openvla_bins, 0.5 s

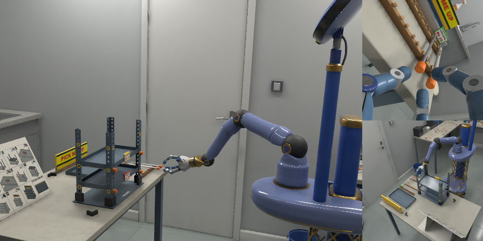R -85 264 2201, -92 19 34, 15 -64 75, 30, tips 0 -25 147, 19 11 147, -19 11 147. Base. Camera 738, 3 -98 -20

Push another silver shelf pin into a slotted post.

119 130 132 128 128 128 26 128 127 128 128 127 128 129 128 128 128 128 128
